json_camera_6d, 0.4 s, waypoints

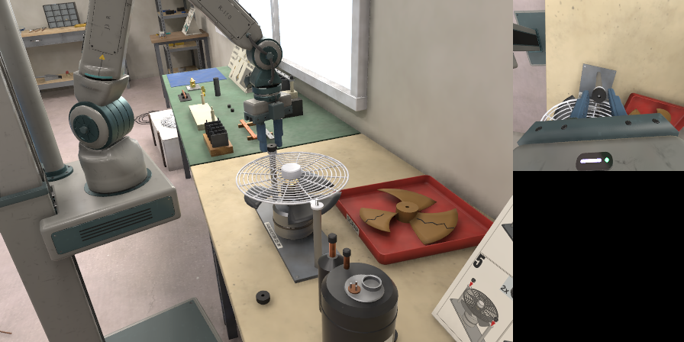R 36 -67 1002, 9 89 44, 84 -31 46, 35. Camera 560, -8 -89 -44
{"arm": {"position": [0.036, -0.067, 1.002], "rotation": [-0.542, -0.330, 0.773, 0.836, -0.306, 0.456], "gripper": 0.035}}

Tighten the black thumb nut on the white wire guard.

{"arm": {"position": [0.036, -0.067, 1.002], "rotation": [-0.927, -0.090, 0.363, 0.364, -0.440, 0.821], "gripper": 0.035}}
